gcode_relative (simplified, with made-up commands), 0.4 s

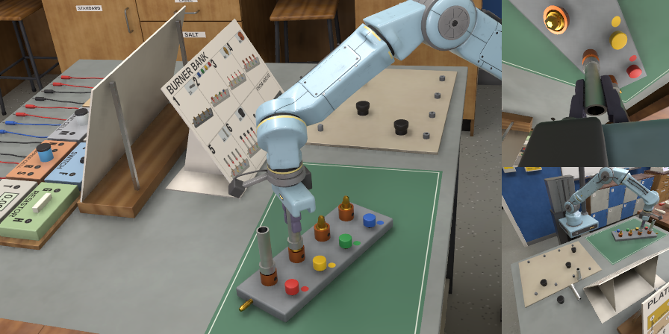R 580 331 112, 0 0 -100, -61 79 0, 21. Base. Camera 261 1320 860, 31 -80 -52, -95 -30 -11

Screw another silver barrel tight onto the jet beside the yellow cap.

G91 G1 X0.3 Y-1.2 Z0.1 A0.0 B0.0 C0.1 S36.5
